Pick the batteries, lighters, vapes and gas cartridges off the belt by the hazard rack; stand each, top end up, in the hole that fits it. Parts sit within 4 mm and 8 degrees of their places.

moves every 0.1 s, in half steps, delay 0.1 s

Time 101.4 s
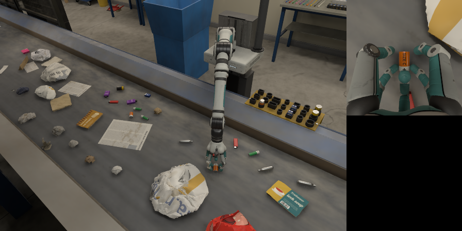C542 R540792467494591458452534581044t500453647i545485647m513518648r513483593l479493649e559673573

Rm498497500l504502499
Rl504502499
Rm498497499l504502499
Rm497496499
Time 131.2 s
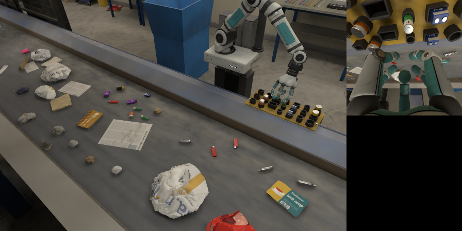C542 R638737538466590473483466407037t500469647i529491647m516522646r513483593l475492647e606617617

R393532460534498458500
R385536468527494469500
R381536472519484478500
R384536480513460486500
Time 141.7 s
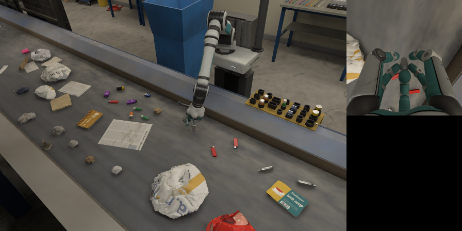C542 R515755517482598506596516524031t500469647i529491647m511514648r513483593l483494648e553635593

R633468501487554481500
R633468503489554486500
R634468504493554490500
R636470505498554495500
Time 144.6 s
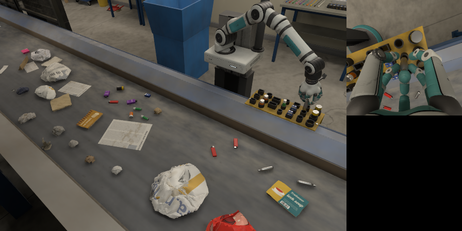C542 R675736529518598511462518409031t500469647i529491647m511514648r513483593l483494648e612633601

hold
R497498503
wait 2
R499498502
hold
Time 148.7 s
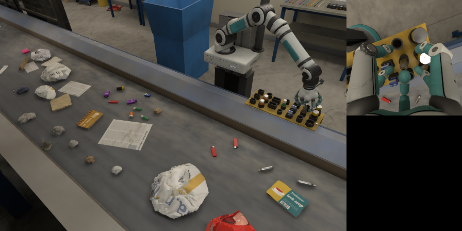C542 R675743529519598510462517409055t500449646i548484647m520528647r513483593l467489647e613636599

R489438504500504500500
R475454506500510500500
R455474508500516500500
R420494512501528498500
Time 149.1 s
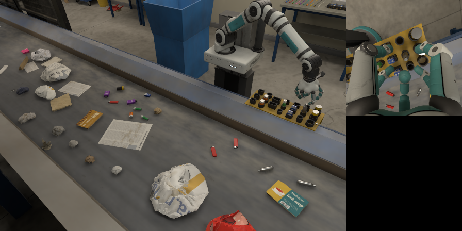C542 R672732530519598510459517411055t500449646i548484647m520528647r513483593l467489647e610629603

R389506518501540498500
R372514521501546498500
R369518522500546500500
R371520523502546501500
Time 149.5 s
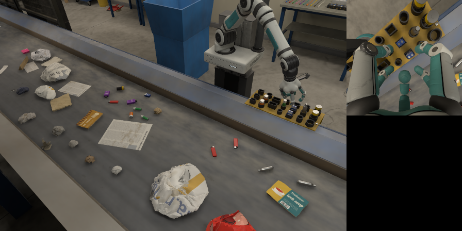C542 R650733532523597504436518425055t500449646i548484647m520528647r513483593l467489647e599619609

R372520525502546501500
R373520528500546500500
R372520530500546500500
R372520530500544500500
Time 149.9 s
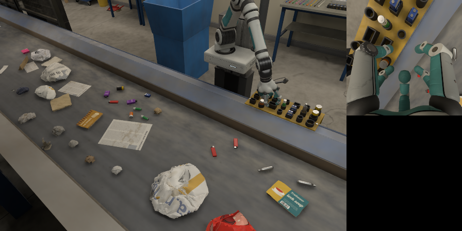C542 R619739538524597495413519455055t500449646i548484647m520528647r513483593l467489647e587612616

R373520532500544500500
R375518533500544500500
R374518535499544502500
R374518535499544502500
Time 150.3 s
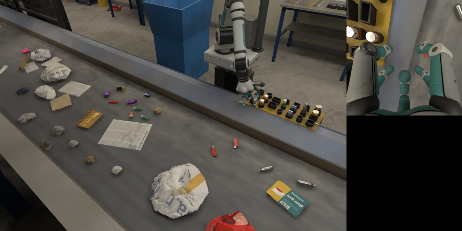C542 R591743544522597488403521487055t500449646i548484647m520528647r513483593l467489647e577609622

R375518538500544500500
R376520540500544500500
R376520540499544502500
R376518540499544502500
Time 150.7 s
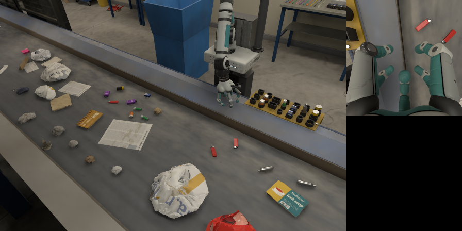C542 R567747551518597481404521515055t500449646i548484647m520528647r513483593l467489647e569607626

R377518543499544502500
R376520545499542502500
R378520546500542500500
R379520548500544500500
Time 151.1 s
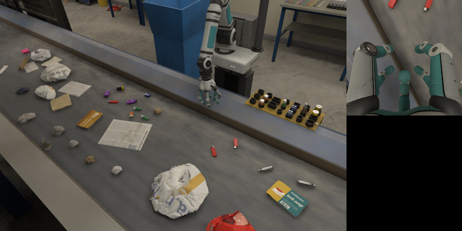C542 R537752561511596475416522549055t500449646i548484647m520528647r513483593l467489647e560608628

R379520548499544502500
R378518550499544502500
R380518551499544502500
R381518554499544502500
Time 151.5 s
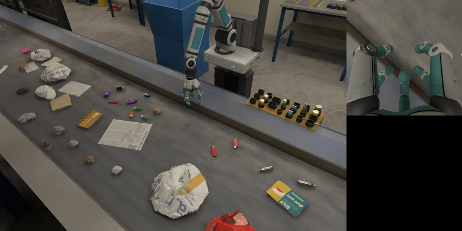C542 R511756572503596472437523574055t500449646i548484647m520528647r513483593l467489647e549610629

R383520554501542503500
R382520556501542503500
R382518556499544502500
R381518558499544502500
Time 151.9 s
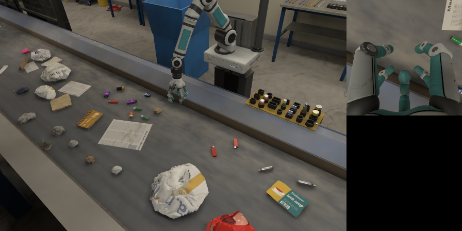C542 R485761584493596473464523590055t500449646i548484647m520528647r513483593l467489647e537614631

R383520559499544502500
R385520560499544502500
R387518561499544502500
R388518563500544504500
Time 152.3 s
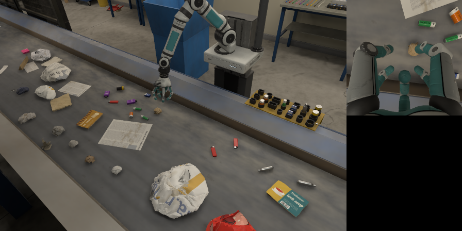C542 R460765597485596476495524597055t500449646i548484647m520528647r513483593l467489647e524621635

R387520565500546504500
R389520566499546502500
R389520566499544502500
R391520567501546503500
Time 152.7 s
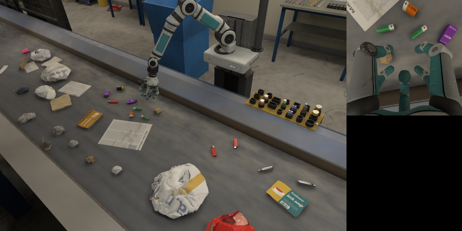C542 R436770611477596482528525593055t500449646i548484647m520528647r513483593l467489647e513629640

R393518566501546503500
R406516561501540503500
R421514552501534503500
R443510538501526503500
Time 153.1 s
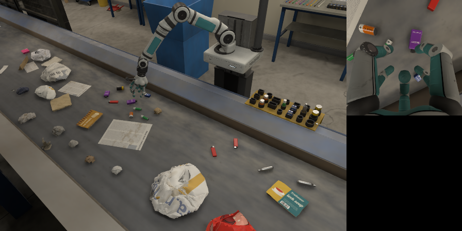C542 R414774626472595490555525579055t500449646i548484647m520528647r513483593l467489647e503640645

R462504525501516503500
R483500512501508503500
R497498503
hold
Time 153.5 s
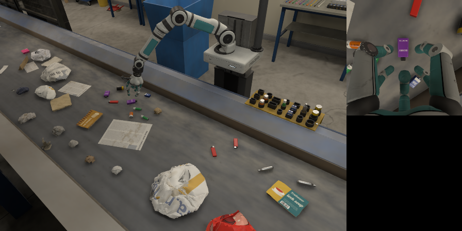C542 R407775631470595493564525573055t500449646i548484647m520528647r513483593l467489647e499646647

hold
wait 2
R504498500
R505496498
R505496498
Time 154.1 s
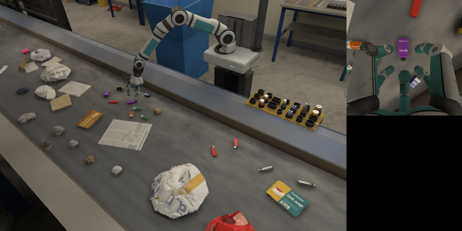C542 R407776630470595494563525573055t500449646i548484647m520528647r513483593l467489647e499646646

hold
hold
hold
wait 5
R492516499
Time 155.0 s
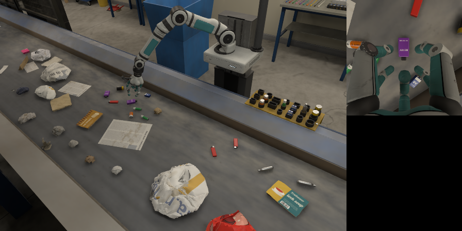C542 R407775630470595494563525573055t500449646i548484647m520528647r513483593l467489647e499646646

R480536495
R476552494
R479556493
R489550495
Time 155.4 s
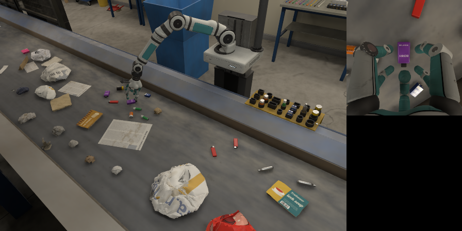C542 R403784629470595494564525573055t500449646i548484647m520528647r513483593l467489647e496653646

R498536499
R502522501
R504512502
hold
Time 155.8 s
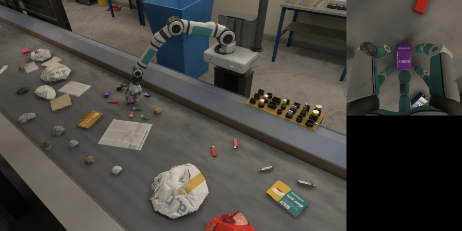C542 R402792629470595494563525573055t500449646i548484647m520528647r513483593l467489647e493661645

R502498501
hold
hold
Rm499498501l502501501
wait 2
Rm499498501l502501501
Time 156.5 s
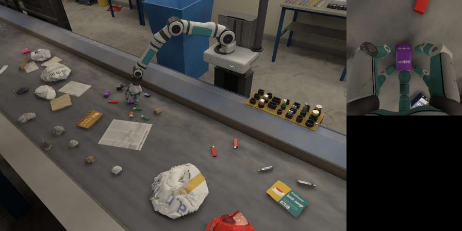C542 R401792629470595494563525573054t500449646i548484647m519526648r513483593l469490648e493661645

Rm498498500l502501500
Rm498498500l502501500
Rl502500500
Rm499498500l502500500
Rm499498500l502500500
Rm499498500l502501500
Rm499498500l502501500
Rm498498500l502501500
Rl502501500
hold
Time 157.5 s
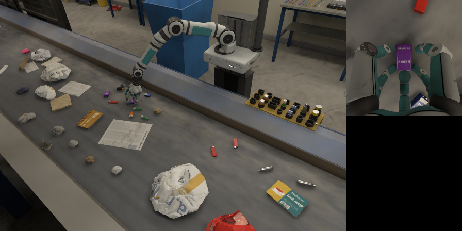C542 R401792629470595494563525573050t500449646i548484647m516521648r513483593l473491649e493661645

Rl502501500
Rm498499500
hold
hold
Rm498498500
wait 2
R503502499
R503504499
R498490499
R494472499
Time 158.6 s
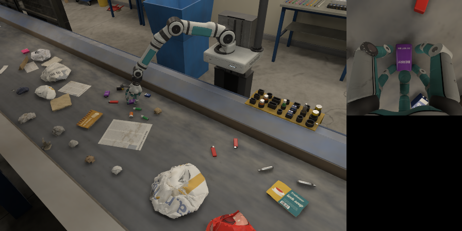C542 R401793629470595494563525573050t500449646i548484647m516521649r513483593l474491649e492662645

R484458497501500503500
R474454495500500504500
R468460492
R467470491499500502500
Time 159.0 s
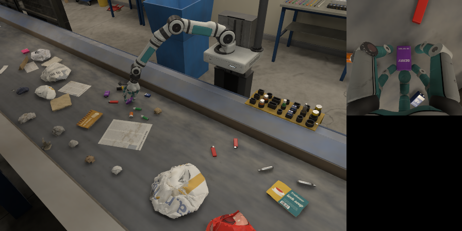C542 R399787628469595494563526573050t500449646i548484647m515521649r513483593l473491649e493659645

R468480492499500502500
R474482495
R484466497499500502500
R496446500
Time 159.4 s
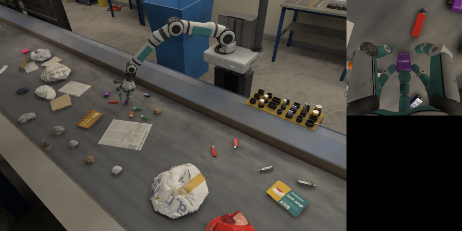C542 R390781626467594493563527573050t500449646i548484647m515521649r513483593l473491649e492662645

R502426501
R504418500
R504426500
R503444499
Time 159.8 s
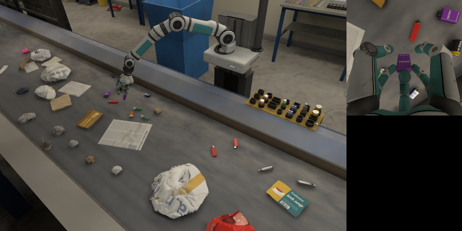C542 R389767626467594493563528573050t500449646i548484647m515521649r513483593l473491649e496653645

R502470501
R502488501
hold
hold
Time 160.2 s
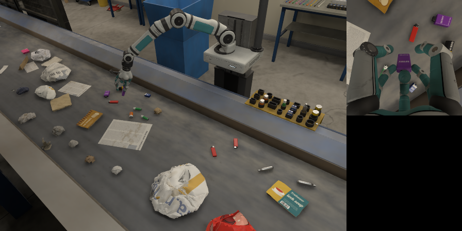C542 R390759626467594493563527573050t500449646i548484647m515521649r513483593l473491649e498649645

R525492489500490500500
R549488474501478498500
R575482460502468496500
R594480453502458496500
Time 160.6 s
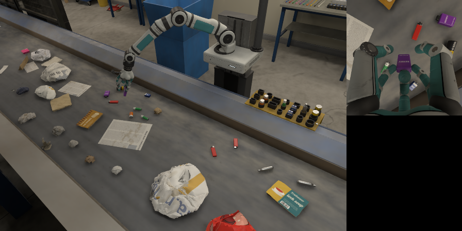C542 R394759623468594491557527578050t500449646i548484647m515521649r513483593l473491649e500645645

R609478448502452495500
R618478444503448493500
R620480443503446493500
R621480445505446494500
